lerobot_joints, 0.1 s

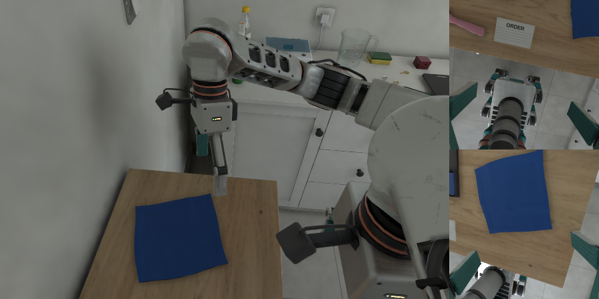R joints 83 41 -52 82 -145 143 144, 608 -296 1030, -4 27 -96, 34 -90 -27, 144. L joints 123 9 -84 94 -102 120 -132, 419 -18 1136, 0 0 -100, 0 -100 0, 144. Torso joints 251. Camera 563 139 1551, 3 -70 -71, -100 -8 4
{"right_j1.pos": 83.3, "right_j2.pos": 41.3, "right_j3.pos": -52.2, "right_j4.pos": 81.8, "right_j5.pos": -145.2, "right_j6.pos": 143.4, "right_j7.pos": 143.8, "right_grip.pos": 100, "left_j1.pos": 122.8, "left_j2.pos": 8.8, "left_j3.pos": -84.4, "left_j4.pos": 94.1, "left_j5.pos": -101.6, "left_j6.pos": 119.8, "left_j7.pos": -132.0, "left_grip.pos": 100, "t1.pos": 250.7}

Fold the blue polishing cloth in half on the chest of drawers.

{"right_j1.pos": 88.3, "right_j2.pos": 37.8, "right_j3.pos": -59.0, "right_j4.pos": 79.6, "right_j5.pos": -147.5, "right_j6.pos": 143.7, "right_j7.pos": 145.9, "right_grip.pos": 100, "left_j1.pos": 122.7, "left_j2.pos": 8.8, "left_j3.pos": -84.4, "left_j4.pos": 94.1, "left_j5.pos": -101.6, "left_j6.pos": 119.7, "left_j7.pos": -132.0, "left_grip.pos": 100, "t1.pos": 251.2}
